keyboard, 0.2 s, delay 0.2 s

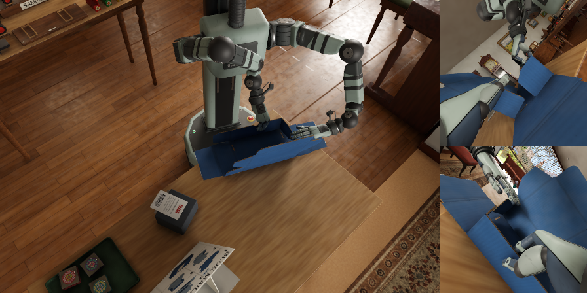R 194 1185 863, 3 100 -8, 34 -9 -94, 0, tips 13 31 104, 17 40 105, 3 40 105, -10 40 102. L 361 1207 806, -52 84 -16, 80 55 25, 25, tips 46 -87 62, 23 -120 81, 3 -129 85, -15 -122 82. Base. Camera 2017, 1 84 54, 100 -1 0

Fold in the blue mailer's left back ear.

L> a1 f3 w7
